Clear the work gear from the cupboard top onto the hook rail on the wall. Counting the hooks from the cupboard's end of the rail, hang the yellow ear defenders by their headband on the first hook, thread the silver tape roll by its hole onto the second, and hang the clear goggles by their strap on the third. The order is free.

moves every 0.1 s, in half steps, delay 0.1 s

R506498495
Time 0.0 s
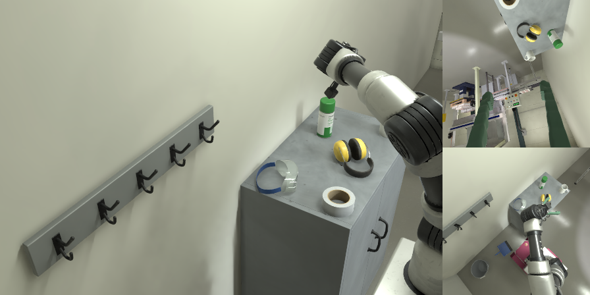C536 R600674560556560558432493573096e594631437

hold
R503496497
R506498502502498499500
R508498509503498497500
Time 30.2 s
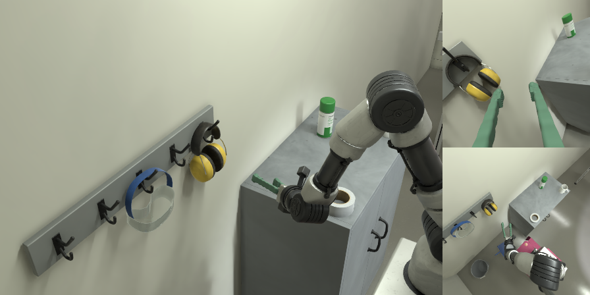C536 R527734535470542586592537515056e592630467

R585528589474502476500
R587530581475502478500
R592536577477502479500
R598542564477500479500
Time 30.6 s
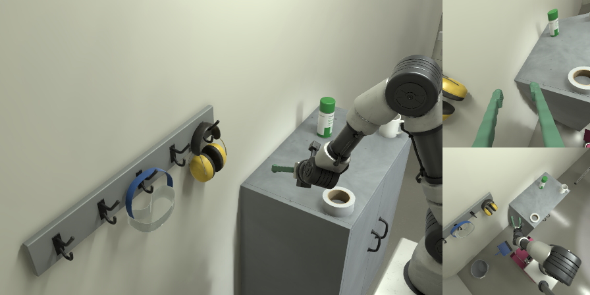C536 R543740552478559578597524509056e601627473

R602548550478500481500
R607556541478500481500
R608566535476500481500
R601576533475498480500
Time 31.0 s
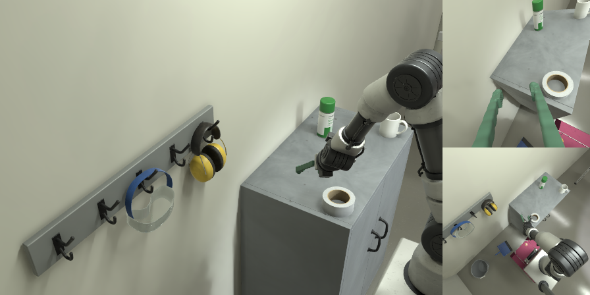C536 R564752563487573567599511507056e605627480

R591582530476498481500
R570578524483500487500
R549572518490500493500
R530554511
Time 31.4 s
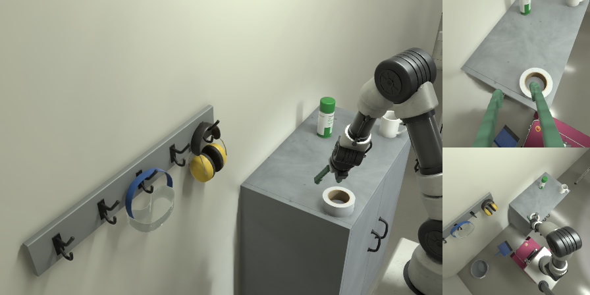C536 R580768570496583555600500507056e604632494

R519538506
R510520501
hold
hold
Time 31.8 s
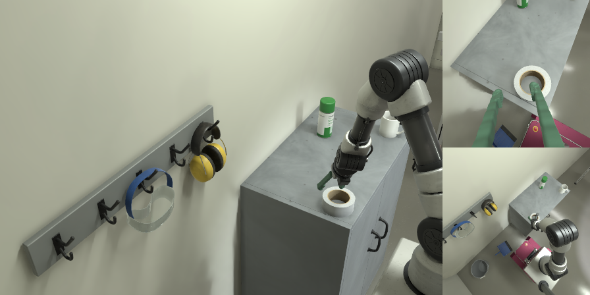C536 R582775571496584554600500507056e604637505

hold
R504518507500500500496
R503538518500500500491
R500558527
R499566533500500500497
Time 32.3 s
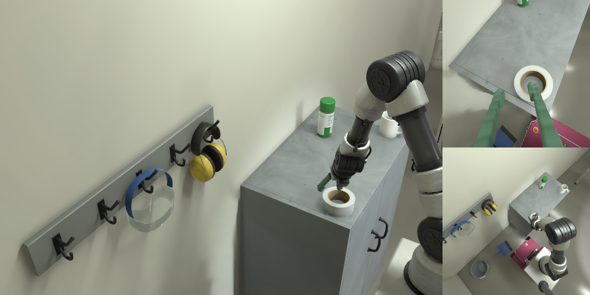C536 R582780574496584554600500507047e601642512

R504564528
R504556522e470566560
R505548518e473560550
R504544514e472556540
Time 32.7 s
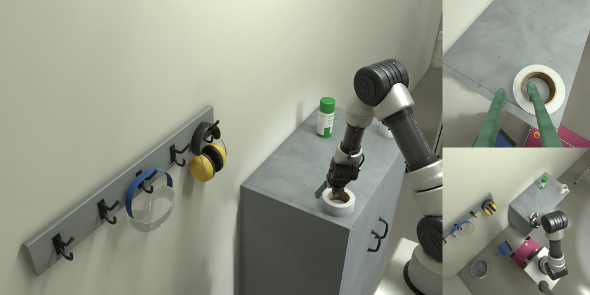C536 R581792580497584554600499507044e600651522

R504536509e471550529
R505528506e471544523
R504514501e471530513
R504506499e474522505
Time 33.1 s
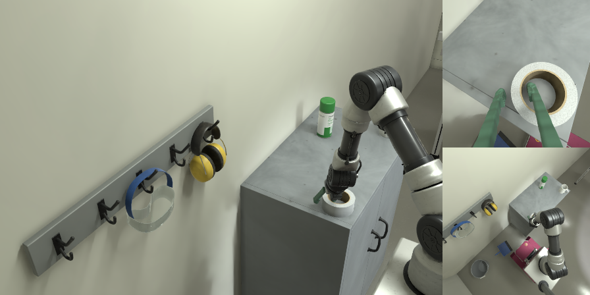C536 R581800582497584554600499507044e599658529

hold
R505500497500500500460
R505498497500500500460
R504500499500500500460
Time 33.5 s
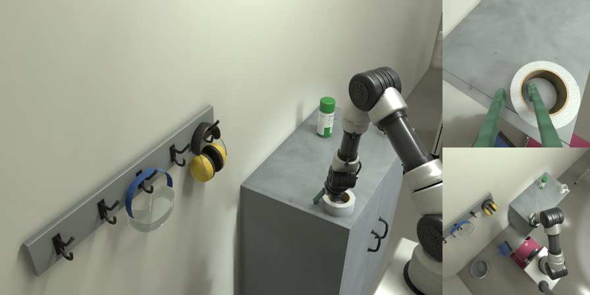C536 R581801582496584554600500507038e599659530

R504500499500500500472
hold
hold
hold
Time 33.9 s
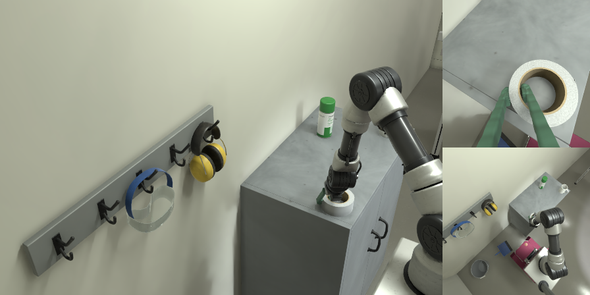C536 R581801583496584554600500507019e599659530

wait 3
R507502498
R509502498
hold
hold
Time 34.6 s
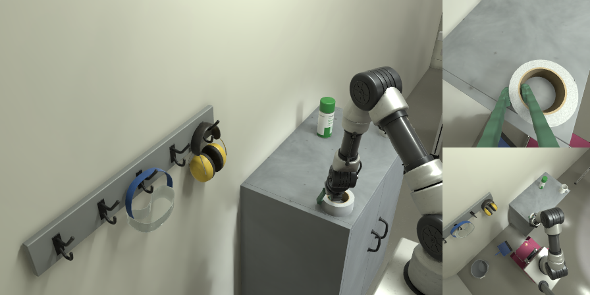C536 R581801583496584554600500507019e600659530

hold
R509484496
R512462495
R512434493
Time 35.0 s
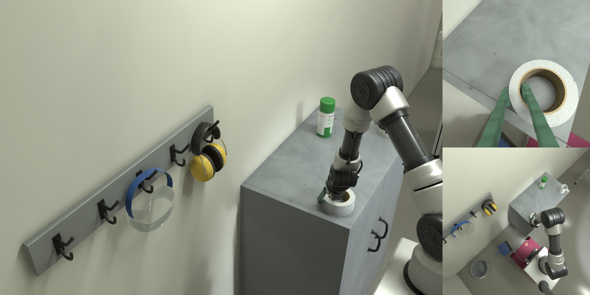C536 R582798582496584554600500507019e601656528

R510414488
R494400484504494501500
R475390480507488506500
R456388473510484509500
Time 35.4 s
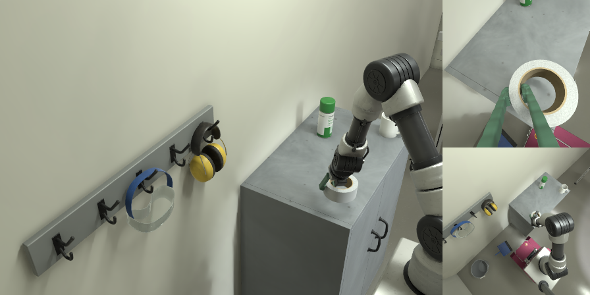C536 R580777579492582556599502512019e606640512

R442390471512480510500
R429398471514478510500
R423406470513478512500
R419412464513478512500
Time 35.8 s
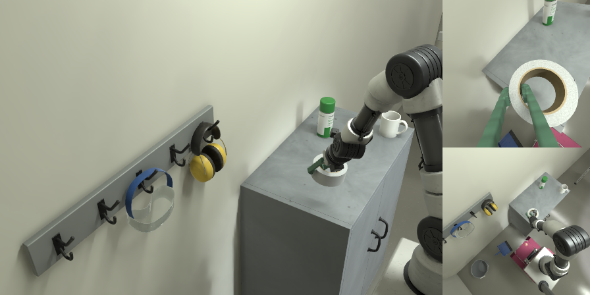C536 R566757574478577560596507526019e610631497

R419414458514480510500
R416416451514480510500
R416418446516480511500
R420420439516480511500
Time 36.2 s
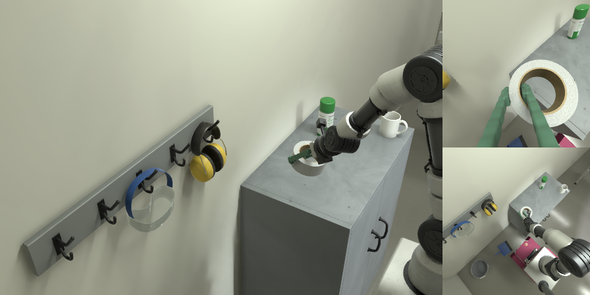C536 R547739564463568563591511541019e615625482

R423420434516480511500
R425422426516480511500
R427426423518480511500
R426432416518480511500
